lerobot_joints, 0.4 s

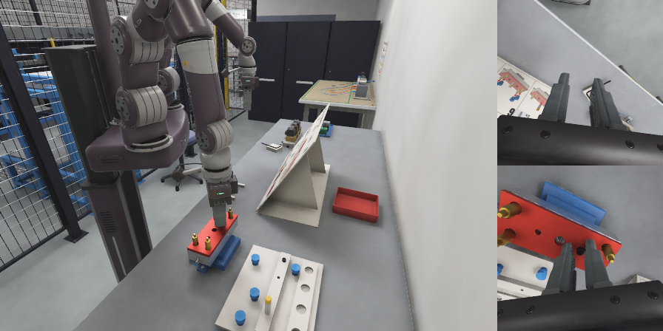R joints 46 13 35 120 -1 12 -51, 246 -383 936, 0 0 -100, -10 99 0, 17. L joints -10 6 18 110 0 46 7, 386 133 1086, 0 0 -100, 5 100 0, 30. Torso joints 760. Base. Camera 247 -892 1353, 13 88 -47, 99 -14 0
{"right_j1.pos": 46.1, "right_j2.pos": 13.0, "right_j3.pos": 35.2, "right_j4.pos": 119.6, "right_j5.pos": -0.6, "right_j6.pos": 12.1, "right_j7.pos": -51.4, "right_grip.pos": 18, "left_j1.pos": -9.5, "left_j2.pos": 5.7, "left_j3.pos": 17.9, "left_j4.pos": 110.2, "left_j5.pos": 0.0, "left_j6.pos": 46.3, "left_j7.pos": 6.7, "left_grip.pos": 31, "t1.pos": 759.7, "forward.pos": 0.0, "left.pos": 0.0, "turn_left.pos": 0.0}

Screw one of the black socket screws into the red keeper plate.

{"right_j1.pos": 46.2, "right_j2.pos": 13.4, "right_j3.pos": 34.8, "right_j4.pos": 119.8, "right_j5.pos": -0.5, "right_j6.pos": 12.0, "right_j7.pos": -105.7, "right_grip.pos": 19, "left_j1.pos": -9.5, "left_j2.pos": 5.7, "left_j3.pos": 17.9, "left_j4.pos": 110.2, "left_j5.pos": 0.0, "left_j6.pos": 46.3, "left_j7.pos": 6.7, "left_grip.pos": 31, "t1.pos": 759.7, "forward.pos": 0.0, "left.pos": 0.1, "turn_left.pos": 0.0}
